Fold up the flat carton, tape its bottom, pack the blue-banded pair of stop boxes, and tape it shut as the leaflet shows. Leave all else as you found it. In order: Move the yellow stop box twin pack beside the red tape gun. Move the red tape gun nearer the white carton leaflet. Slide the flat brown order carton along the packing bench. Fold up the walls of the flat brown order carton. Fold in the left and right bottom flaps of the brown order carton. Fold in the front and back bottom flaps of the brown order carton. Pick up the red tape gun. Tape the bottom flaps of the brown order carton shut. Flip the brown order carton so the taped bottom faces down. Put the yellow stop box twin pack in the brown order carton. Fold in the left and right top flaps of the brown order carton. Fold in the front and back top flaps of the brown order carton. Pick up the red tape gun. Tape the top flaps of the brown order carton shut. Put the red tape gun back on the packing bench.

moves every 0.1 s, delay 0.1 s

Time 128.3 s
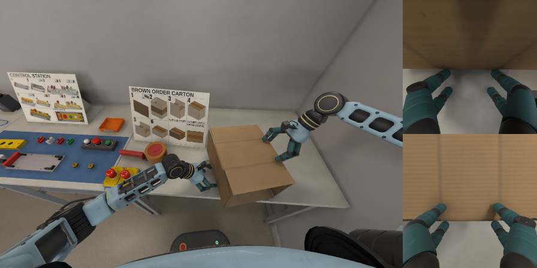C549 R572611327458590491480500598081t519451631i519548631m481548631r481453631e624551261 L506651313563577513520500402073t519546632i519457632m481457632r481543632e412606262 E494550

R489505496r500499500 L470454493503500487500t500517498i500480498m500480498r500520498
R490505497i500501500 L482439495503500487500i500488498r500512498
R490506497m500499500 L488432497503501488500
R491506497m500501500 L491430498502501488500t500501500e476479498
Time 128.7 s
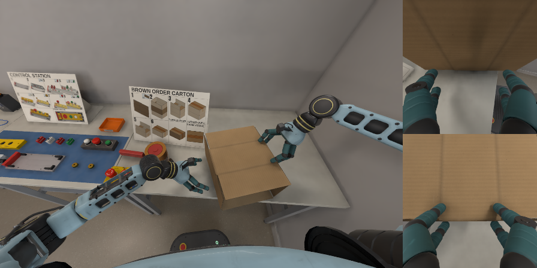C549 R568612326457590492480499598081t519451631i519548631m481547632r481453631e624551262 L497637312573566516521500402111t519566631i519435631m481436631r481565631e399601255 E494550

R491506497m500501500r500499501 L492429497502501488500m500499500
R491507497t499501501i500501500r500498501 L492428498502501487500
R490507497r500498500 L493431497502501488500
R483510495t498501501i500501500m500502500e497497508 L495450498502501491500e491489500
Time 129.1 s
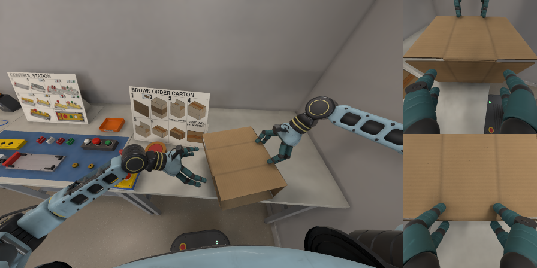C549 R565613326457590492480499598082t520451631i519548631m481547632r481453632e623551263 L495614311581556517521500402111t519566631i519434631m481434631r481566631e392595254 E494550

R475513494r500497499 L498472498e494493500
R469516492t498502500m500502499 L500489499
R468519492 L501496500500500499500
R468522492t498502500m500503500r500496500
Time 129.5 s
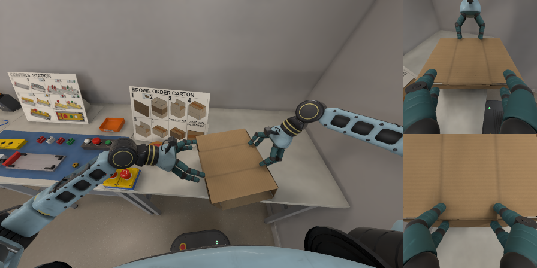C549 R557615324457590491480500598082t519451631i519549631m481547631r481453631e623550266 L494604311585550518520500402111t519566631i519434631m481434631r481566631e390592254 E494550

R470524492t498502500m500503500
R471525492i500500501m500502500r500498500
R474522493m500499500r500501500 L500499498501500500500
R487508495i500499501m500499500 L498499497507502500500
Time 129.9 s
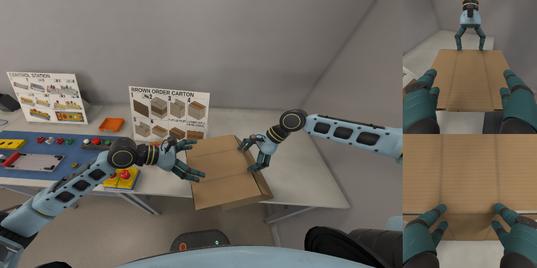C549 R546623321457590491480500598082t517452631i519550631m481550631r481450631e619551273 L494604310585550518521500402111t519566631i519434631m481434631r481566631e389591253 E494550

R503492499 L496500497515504499500
R518481502t501500500 L494501497520505499500
R526478504t501499500i500499500 L494500497523506499500
R530479505 L494500497524506499500
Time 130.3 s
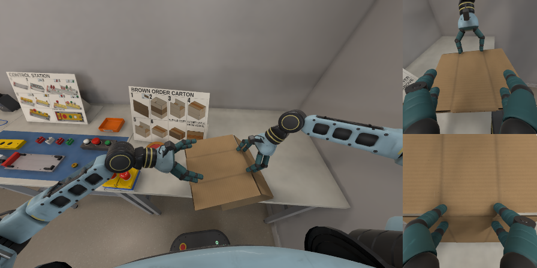C549 R548621321457590491480500598081t518452631i519549632m481549631r481451631e620551271 L493604310586547522517515402111t519566631i519434631m481434631r481566631e388591251 E494550

R532482506t501499500 L494501498524506499500
R534485507 L494501498524506499500
R535487507i500500499 L494501498524506499500
R537486507 L494501497523506499500
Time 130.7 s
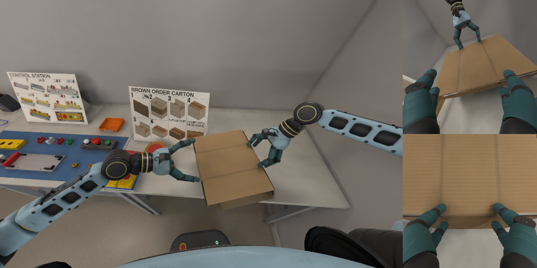C549 R558615324457590492480500598081t519451631i519549632m481549631r481451631e622551266 L491604310588539527510540409111t519566631i519434631m481434631r481566631e385590246 E494550

R538484508 L494501498523506499500
R540481508 L494501498523506499500
R538480507 L494500498523506499500
R527485504 L496500498517504499500
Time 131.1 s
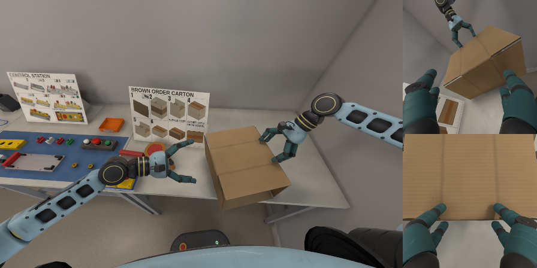C549 R572609327457590491480500598081t519451631i519549631m481549631r481451631e624551260 L489604309591529530505564423111t519566631i519434631m481434631r481566631e383589240 E494550

hold
hold
R501499500 L499500499
hold
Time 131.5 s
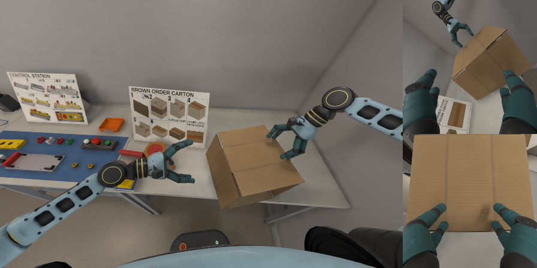C549 R576607327457590491480500598081t519451631i519549631m481549631r481451631e624551260 L488604309591526531504570429111t519566631i519434631m481434631r481566631e383589239 E494550

hold
hold
hold
hold
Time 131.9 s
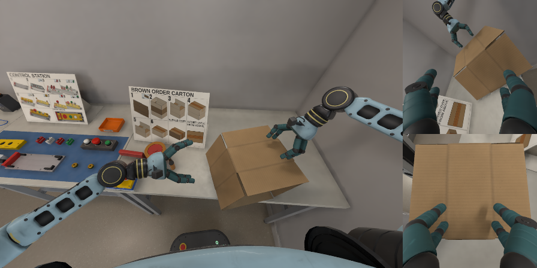C549 R576607327457590491480500598081t519451631i519549631m481549631r481451631e624551260 L488604309592526531504570429111t519566631i519434631m481434631r481566631e383589239 E494550

L500499498
hold
hold
hold
R521497504500502501500t500494500i500506500m500506500r500495500 L503506499506502499500
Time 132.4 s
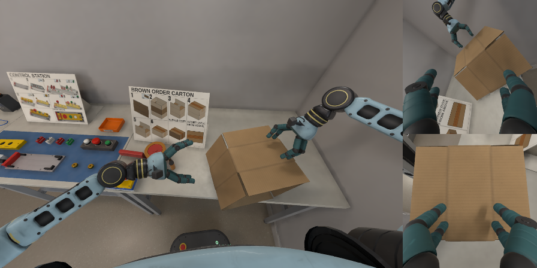C549 R576607327457590491480500598081t519451631i519549631m481549631r481451631e624551260 L488604309591526531504570429111t519566631i519434631m481434631r481566631e383589239 E494550

R543496508500505502500t500483500i500517500m500517500r500483500 L507512501512503499500
R561494512500508502500 L510517501517505499500
R566495512501509502500i500512500 L512519502518505499500
R558499512501512503500 L512519502519505499500
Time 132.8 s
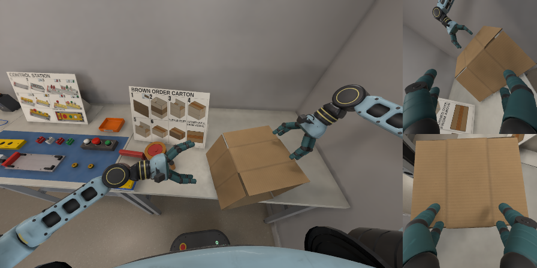C549 R587606330455589493484500599108t519437631i519561631m481562632r481438632e624551258 L490607310593522530502577436111t519566631i519434631m481434631r481566631e386593238 E494550

R546505512501515503500t500499500 L511519502519505499500
R532511512501518504500 L510519502519505499500
R521516511501521505500 L510519502519505499500
R515519511501523505500 L511519502518504499500
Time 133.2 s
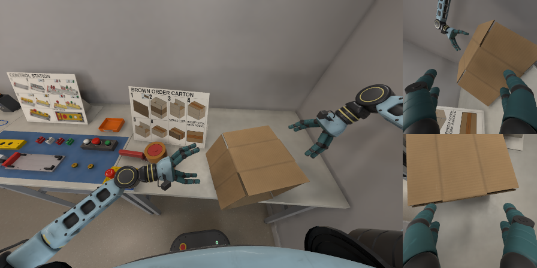C549 R603607334451587500499499600112t519434631i519566631m481566631r481434631e624551258 L494613310595515529500588453111t519566631i519434631m481434631r481566631e393602235 E494550

R512521510501524505500 L511519502518504499500
R510521511502524506500 L511518502519505499500
R509521511502524506500 L511519502519505499500
R508522510502524506500 L511519502519505499500
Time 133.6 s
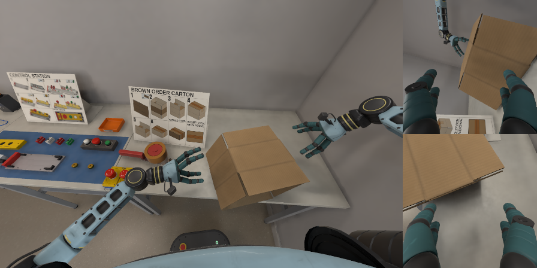C549 R607614338447584514524499597112t519434631i519566631m481566631r481434631e624552256 L498619311596508526500596472111t519566631i519434631m481434631r481566631e402609234 E494550

R506524509501523505500 L512520502518504499500
R500529507502520505500 L515522503516504500500
R492535503502516504500 L519525504513503500500
R481545499501510502500 L526529505508502500500
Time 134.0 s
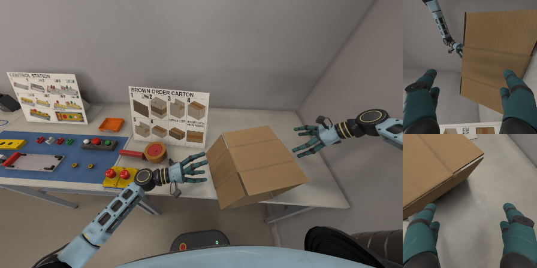C549 R609621342447580528547500588112t519434631i519566631m481566631r481434631e625553255 L502625312598501522501600493111t519566631i519434631m481434631r481566631e411613234 E494550

R473549495 L530532505504501500500
R473539494 L528524504e525507514
R476522493 L522514503
R481508494 L517505502500500501500
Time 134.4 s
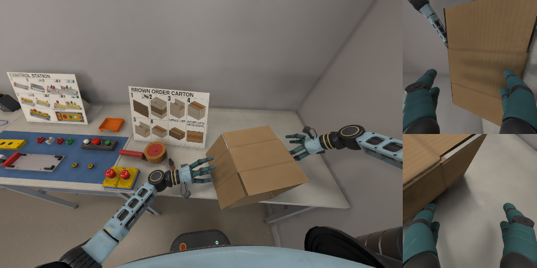C549 R603636342448579533555501584112t519434631i519566631m481566631r481434631e624554257 L511634314598499520501600500111t519566631i519434631m481434631r481566631e422617238 E494550

R483501494 L514501502
R484499495 L514500502
R485498497 L514499502
R489493497 L510494501
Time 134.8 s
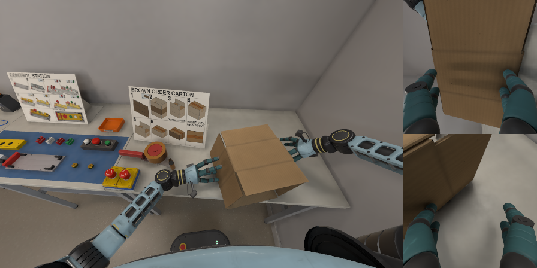C549 R598638341449579534555500584112t519435631i519566631m481566631r481434631e624555257 L516636315598500520500600500111t519566631i519434631m481434631r481566631e425617240 E494550

R493487498 L506486500499500499500
R494479499t501496498 L504478500493500498500
R495473500t502493497 L503472500485500496500
R495471501t502490497 L502470500479500495500t500499501
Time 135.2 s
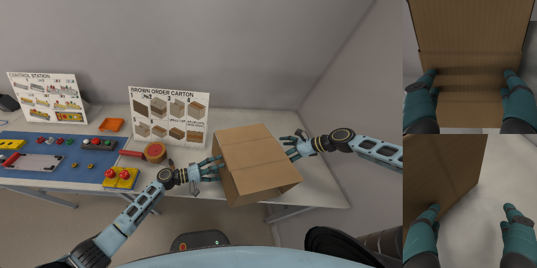C549 R596635340449579533555500584110t517440633i519566631m481566631r481434631e624554254 L518633316598500520500600498111t519567631i519434631m481434631r481567631e424617241 E494550

R496471503t503489496 L502470501476499494500
R495473504500499501500t503488496 L503472501475499493500e487494510
R495475505t503488495 L503474501475499493500i500499500e489494511
R495477506t504487495 L503476502475499493500e490494511
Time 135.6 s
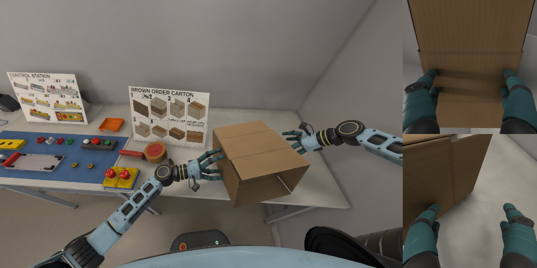C549 R596626341448579533554500584111t517439633i519566631m481566631r481434631e625553252 L518624316598501521505596474111t519567631i519434631m481434631r481567631e420616243 E494550

R494479507500499500500t504487494 L503478502475499493500t500498501r500499501e492495510
R494482508500499500500t504487494 L504480503476498493500e494496511
R493484508500498500500t504487494 L504483503475498493500m500499500
R493487509 L504485504475498493500t500498500
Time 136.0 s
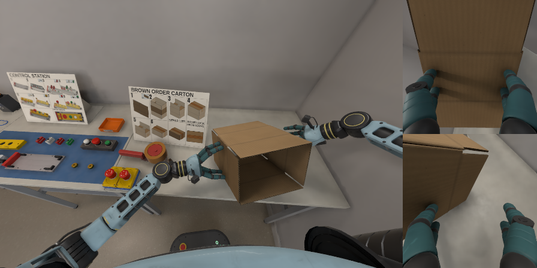C549 R596619344448579532552500585112t518436632i519566631m481566631r481434631e625553253 L518617317597501522512583446111t519567631i519434631m481434631r481567631e415613246 E494550

R493489509500499500500t504487494 L505487503475498493500r500498500
R493492509500499500500 L505490504476498493500t500498500
R493494509500499500500t505488494 L505493504476497492500
R493497508500499500500 L505496503475498492500t500498501
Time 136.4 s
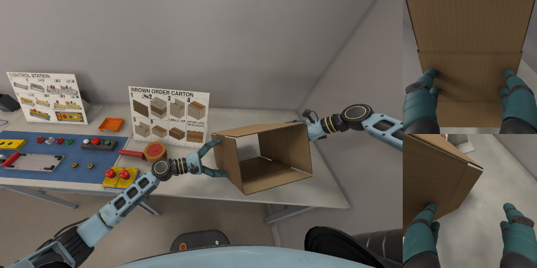C549 R595615347447579531550500587112t518435631i519566631m481566631r481434631e624552255 L518614318597501524518567428111t519566631i519433631m481433631r481566631e413612248 E494550

R493500507 L505498503475498492500i500501501r500499501
R493503507500500500500 L505501503475498492500m500501501
R493505506500500500500 L505504503476498492500
R493508505500500500500 L505507502476498492500e503499506
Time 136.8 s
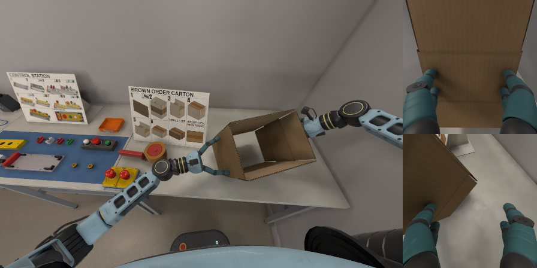C549 R595615350446579529548500588112t519434631i519566631m481566631r481434631e623553260 L518614320596500527524539411111t519566631i519433631m481433631r481566631e412611249 E494550

R493510504500500500500 L505509502476499492500e503499506
R493513503e497498510 L504512502475499492500i500502500m500502500e504500505
R493515501t504488494 L504513501476499493500e507502502
R494515500 L505514501483499495500e509504500
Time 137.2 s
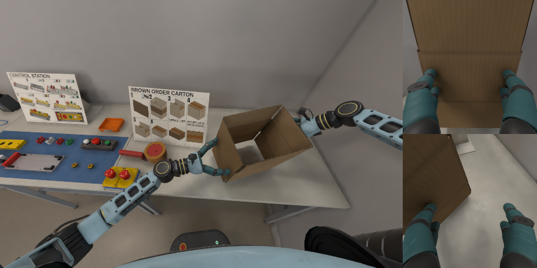C549 R595618352445579528546500589112t519434631i519566631m481566631r481434631e623553262 L518617320596500528527516405111t519566631i519433631m481433631r481566631e412611250 E494550

R494514499 L505512500
R494511498 L505510500496500498500
R495509498 L503507499i500502501
R501504500 L498503498m500502501
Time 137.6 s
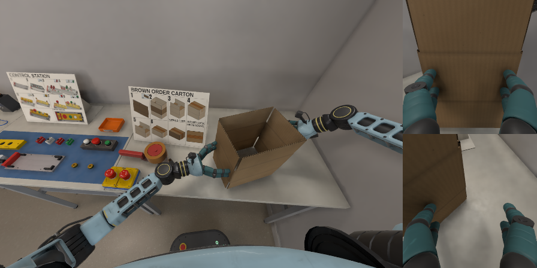C549 R595623352445579528546500589112t519434631i519566631m481566631r481434631e622553264 L518621321596500528528501404111t519566631i519434631m481433631r481566631e414612249 E494550

R508501503 L491499496
R515498505t503490496 L484497494
R518495505500500500500t499506501i500494500m500494500r500506500 L480495493500500501500t500493500i500507500m500507500r500494500
R512487500500494501500t497521505i500488500m500488500r500512500 L484488494498500508500t500489500i500512500m500511500r500488500
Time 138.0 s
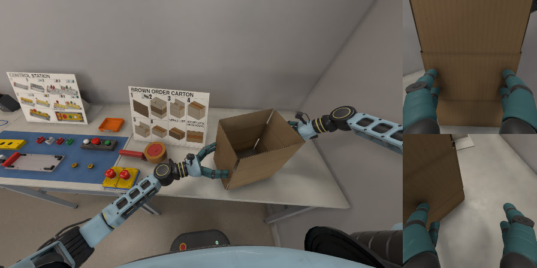C549 R597624353445579529547500588112t522423626i519566631m481566631r481434631e622553265 L517622320596500528528500404111t519565631i519435631m481435631r481565632e413612248 E494550

R503480495500486501500t497521504i500488500m500488500r500512500 L491480496496500515500t500489499m500511499
R495474492501481502500t498516502i500489500m500489500r500511500 L495474498494500520500t500489499i500510499m500510499r500490499
R492472490501479502500t499513501i500489500m500489500r500511500 L495472498494500521500t500489499i500510499m500511499r500490499
R491471489500478502500t500513500i500489500m500489500r500511500 L495471498493500521500t500488500i500511500m500512500r500490500
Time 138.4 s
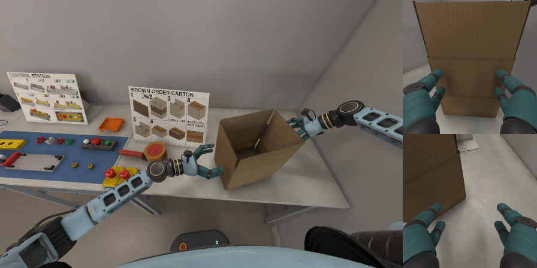C549 R599619353442578522536501593093t519445631i519554631m481554631r481446631e621553268 L513617319595513528528500404089t519552631i519447631m481447631r481554632e401603256 E494550

R491470488500477502500t500511500i500489500m500489500r500511500 L495470498493500522500t500494500i500510500m500510500r500489500
R490470487500477502500t500506500i500490500m500490500r500510500 L497469499493499523500t500495500i500505500m500506500r500495500e498467529
R490469487500476502500t500502500i500499500m500499500r500501500 L497469500493499524500t500498500i500504500m500504500r500496500
R490469488500476502500t500509499i500488499m500489499r500511499 L498469501493499524500t500495500i500506500m500507500r500495500
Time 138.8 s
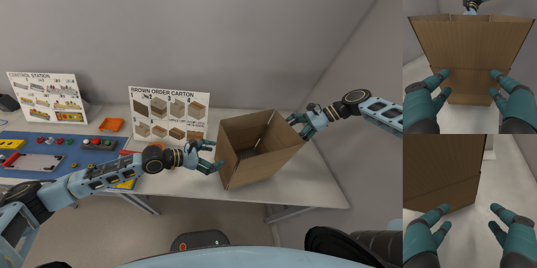C549 R596609348436577506510500600066t519458631i519541631m481540631r481459632e620551271 L512608318588541525527500404067t519541631i519458631m481458631r481543631e395583272 E494550

R489470489500476502500t500521496i500471494m500471494r500529494 L498470500493499524500t500483498i500525496m500525496r500475496
R489470489500476502500t499500500i500500499m500500499r500500499 L498471499492500524500t500500501i500501500m500500501r500498500
R489470488500477502500t500493501i500508500m500508500r500492500 L499471498493500524500t500504500m500494500
R492476490499482502500 L499477498495500519500t500509501r500511501
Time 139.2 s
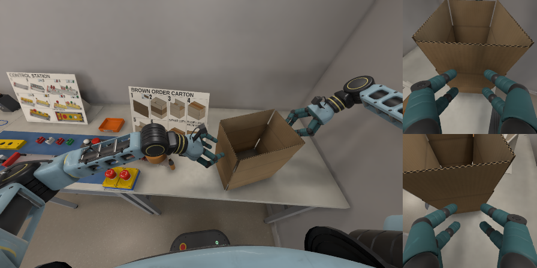C549 R594601345435575491487500599037t519472629i519524629m481524629r481476629e618549274 L511600318576561522528500404043t519531630i519472630m481472630r481529630e398577280 E494550

L499485498
hold
Lm500499500
hold
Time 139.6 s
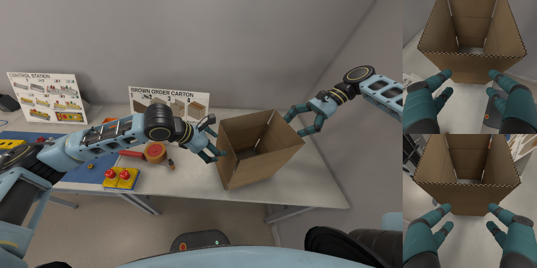C549 R592595342436574481471500596063t519460631i519539631m481539631r481460631e616548277 L511595318564574519529500404062t519540631i519461631m481460631r481540631e403570286 E494550

hold
R491499491501501500500 L503500499499501500500
R482499484501502500500 L508500500499502500500
R475499482 L516500502
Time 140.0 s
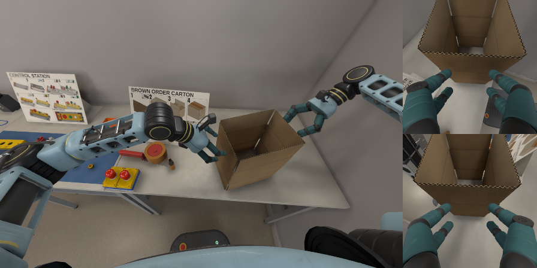C549 R591595342436574480471500596063t519460631i519539631m481540631r481460631e617548277 L511595318564574519528500404063t519540631i519461631m481460631r481540631e404570286 E494550

R471500484 L523501504500502500500
R470504488500501500500 L527505505
R469508490 L528510507
R469512490 L528513507
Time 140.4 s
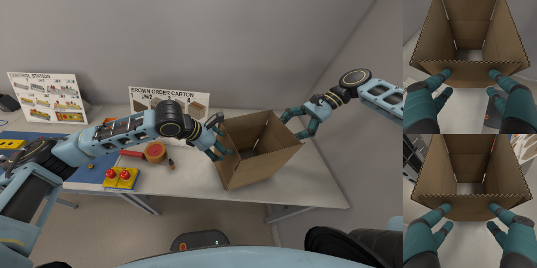C549 R583595338436575483473499596064t519460631i519540631m481540631r481460631e620549271 L518595320565574517526499403063t518540631i519461631m481460631r481540631e410570290 E494550

R469513490i500500501 L528513507
R468508490 L530507507i500499500
R466502489e501497499 L531501507e531497511
R467501489 L530502507500500501500e531494511
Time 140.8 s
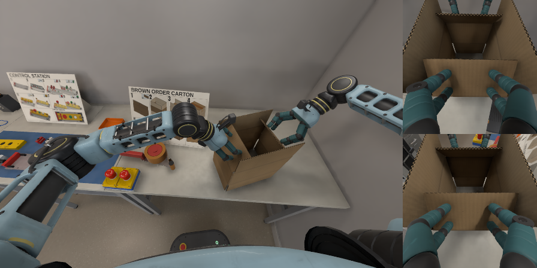C549 R574599335436575482474500596064t519460631i519540631m481540631r481460631e620550269 L527599322565574517526499403063t518540631i519460631m481460631r481540631e418572293 E494550

R469507490500500499500 L529508507500500502500e531496509
R476517493501500497500m500500501r500500501 L522517506499500503500
R483525495502500495500 L516525504499499505500m500501501
R489532496502500492500 L508531502498499507500
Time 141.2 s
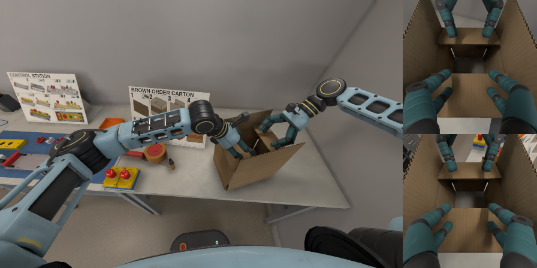C549 R565600333437576483474500596064t519460631i519540632m481540631r481460631e621549269 L536600325563576516526500403064t518540631i519460631m481460631r481540631e428570296 E494550

R495530497502500491500t500494500i500506500m500506501r500494501 L503531500498500508500
R503506500t500482500i500518500m500521500r500480500 L500515499
R513480503t500477500i500525499m500532497r500468497 L500496499t500494500i500506500m500506500r500494500
R528465507502499497500i500521499m500533494r500474497 L498480498500500500500t500488500i500512500m500512500r500488500
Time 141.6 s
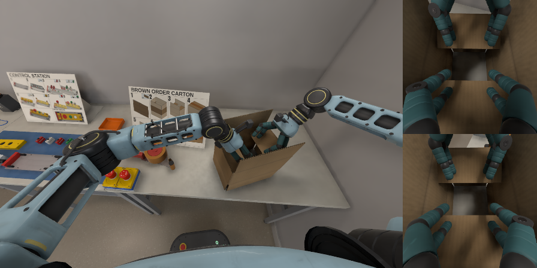C549 R563609332444581484473500596076t519453632i519545632m481545632r481454632e620550270 L538609325556581515526500404064t518540631i519460631m481460631r481540631e433571296 E494550

R538463509502498495500t500490499m500525493r500488498 L495473497500500498500t500488500i500512500m500512500r500488500
R531462507503492493500r500497500 L490472496t500488500i500512500m500512500r500488500
R515460502504487491500t500498500m500497502r500502501 L487472496501500497500t500488500i500512500m500512500r500488500
R499457497505482489500m500489505r500503501e493485513 L484473496501499497500t500487500i500512500m500513500r500488500
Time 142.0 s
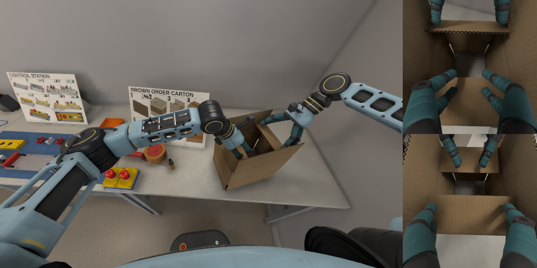C549 R572598334448584485471499596112t519435631i519566631m481578626r481430630e620548268 L537602325557581515526500403040t518527631i519471631m481470631r481529631e432569297 E494550

R489456494506479489500m500488505e491482516 L484473496t500487500i500512500m500513500r500487500
R486461491506478489500r500502500 L487473498500497498500t500494500i500511500m500513500r500489500
R486469488507477491500r500501500 L490472500500495498500t500495500i500505500m500506500r500494500e493486502
R487478486508477492500 L494472502500493498500i500505500m500505500r500496500
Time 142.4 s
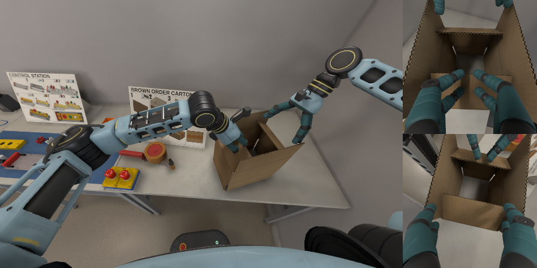C549 R572585333461590481451498587112t519434631i519566631m481568631r481433631e619543272 L532594324559579517527500404012t518513631i519485631m481484632r481515631e427567297 E494550

R488484485509477493500 L497472504501491498500t500494498i500506498m500506497r500493497
R488490483509477494500 L498473507501491498500t500499500i500502500m500502500r500498500
R488494483509477495500 L498475510501491498500i500501500m500501500
R488497482510477496500 L498479514501491498500
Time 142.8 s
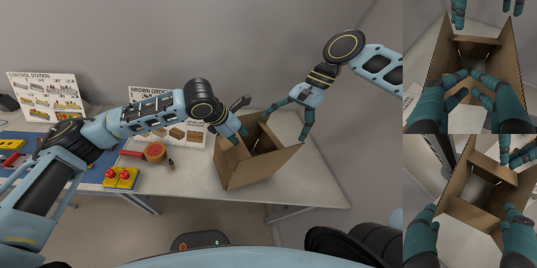C549 R568579328476595482428495570112t519434631i519566631m481566631r481434631e618541273 L531584326559578523537500407002t518509631i519490630m481490631r481509630e426561298 E494550

R488499482510477496500 L499483518501491498500t500501500
R489500481510477496500 L499487522501492499500
R489501481510477496500 L499490524501493499500
R490501481510477496500 L498493527501493499500
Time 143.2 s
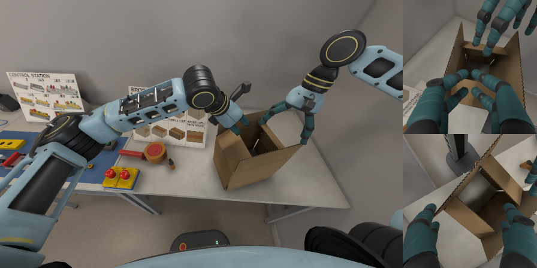C549 R565579324483598487415492551112t519434631i519566631m481566631r481434631e619541271 L531579331558577528544499410004t518510631i519490631m481490631r481510631e428559298 E494550

R489502481510477497500 L498494528501493499500
R489501481510477497500 L498495529501493499500
R489502481510477497500 L498495529501494499500
R490502481510477496500 L498495529501494499500
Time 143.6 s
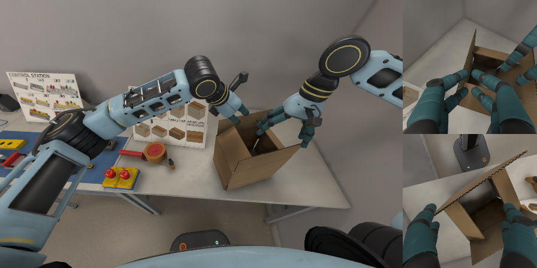C549 R562580318490599495404491527112t519434631i519566631m481566631r481434631e620542268 L531577341556576533551499414004t518510631i519490631m481490631r481510631e431558299 E494550

R490502481510477496500 L498495529501494499500
R490502481510476496500 L498496528501494499500e509493501
R490502481510477496500 L499498526502494499500
R490501481510477497500 L499504521501495499500
